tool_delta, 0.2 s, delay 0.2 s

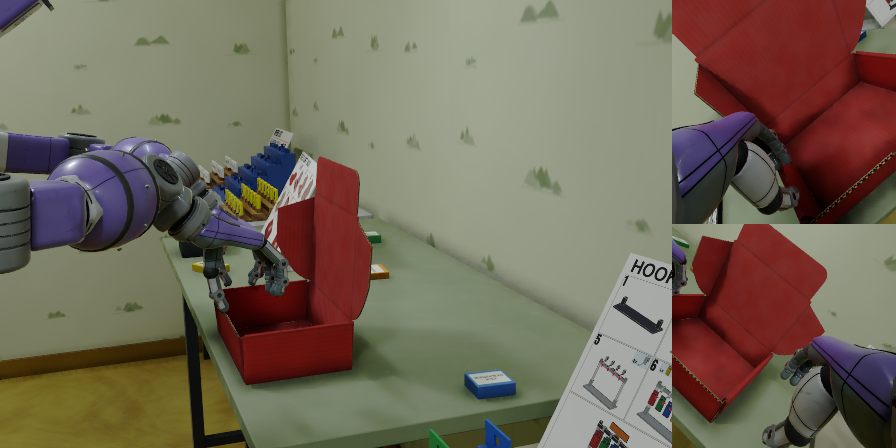R -139 341 1114, 16 98 8, 86 -18 48, 62, tips 15 8 124, 21 85 125, 4 85 125, -13 86 121. L -189 404 1421, 0 100 0, -99 0 -16, 30, tips 15 -25 124, 21 -69 125, 4 -71 125, -12 -71 121. Base. Camera 1305, -1 21 98, 100 3 0

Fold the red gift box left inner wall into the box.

R500500500500500500501t500500500i500500500m500500500r500500500 L498501503500500508499t500501501i500499501m500501501r500500500 B500500500
